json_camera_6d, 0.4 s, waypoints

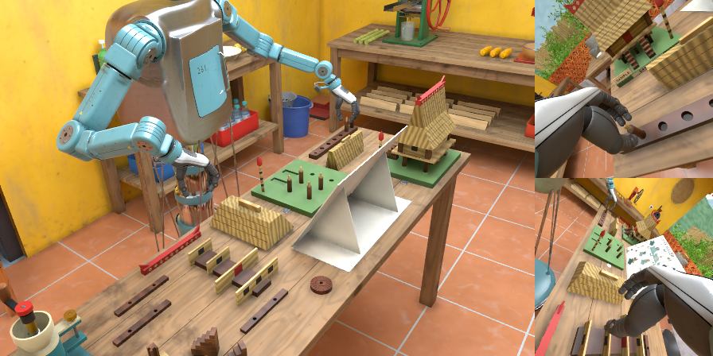R -189 30 1308, 5 87 50, 89 -27 37, 52, tips 15 13 124, 24 80 126, 6 80 125. L 330 -251 2019, 4 87 50, -92 -16 35, 26, tips 15 -26 124, 24 -67 125, 7 -68 125. Base. Camera 1641, -5 -87 -50
{"right": {"position": [-0.189, 0.030, 1.308], "rotation": [-0.456, -0.423, 0.783, 0.888, -0.269, 0.372], "gripper": 0.052, "thumb": [0.015, 0.013, 0.124], "index": [0.024, 0.080, 0.126], "middle": [0.006, 0.080, 0.125]}, "left": {"position": [0.330, -0.251, 2.019], "rotation": [-0.384, 0.474, -0.792, -0.922, -0.156, 0.354], "gripper": 0.026, "thumb": [0.015, -0.026, 0.124], "index": [0.024, -0.067, 0.125], "middle": [0.007, -0.068, 0.125]}, "base": [0.000, 0.000, 0.000]}

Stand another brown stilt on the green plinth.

{"right": {"position": [-0.189, 0.030, 1.308], "rotation": [-0.456, -0.423, 0.783, 0.888, -0.269, 0.372], "gripper": 0.052, "thumb": [0.015, 0.013, 0.124], "index": [0.024, 0.080, 0.126], "middle": [0.006, 0.080, 0.125]}, "left": {"position": [0.332, -0.230, 2.030], "rotation": [-0.384, 0.477, -0.790, -0.922, -0.155, 0.355], "gripper": 0.009, "thumb": [0.015, -0.036, 0.124], "index": [0.024, -0.059, 0.126], "middle": [0.007, -0.058, 0.126]}, "base": [0.000, 0.000, 0.000]}
